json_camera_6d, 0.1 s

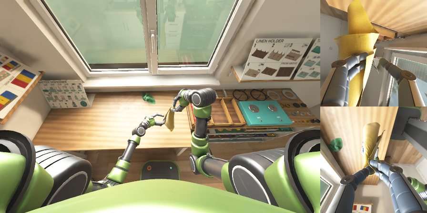R 86 11 657, -37 49 79, 17 87 -46, 0, tips 0 -5 145, 12 0 146, -12 3 148. L 28 95 862, 89 -12 43, -37 -75 55, 24, tips 0 21 146, 12 -20 147, -12 -20 147. Base. Head 0 58. Camera 1779, 0 -53 -85
{"right": {"position": [0.086, 0.011, 0.657], "rotation": [0.913, 0.040, 0.406, 0.168, 0.870, -0.464], "gripper": 0.000, "thumb": [0.000, -0.005, 0.145], "index": [0.012, 0.000, 0.146], "middle": [-0.012, 0.003, 0.148]}, "left": {"position": [0.028, 0.095, 0.862], "rotation": [-0.261, 0.648, 0.716, -0.365, -0.753, 0.548], "gripper": 0.024, "thumb": [0.000, 0.021, 0.146], "index": [0.012, -0.020, 0.147], "middle": [-0.012, -0.020, 0.147]}, "base": [0.000, 0.000, 0.000], "head": [-0.001, 1.013]}

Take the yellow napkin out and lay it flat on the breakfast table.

{"right": {"position": [0.085, 0.011, 0.657], "rotation": [0.913, 0.039, 0.406, 0.169, 0.870, -0.463], "gripper": 0.000, "thumb": [0.000, 0.024, 0.125], "index": [0.012, -0.023, 0.132], "middle": [-0.012, -0.022, 0.132]}, "left": {"position": [0.028, 0.095, 0.862], "rotation": [-0.261, 0.648, 0.716, -0.365, -0.753, 0.548], "gripper": 0.024, "thumb": [0.000, 0.022, 0.145], "index": [0.012, -0.020, 0.146], "middle": [-0.012, -0.020, 0.146]}, "base": [0.000, 0.000, 0.000], "head": [-0.001, 1.013]}
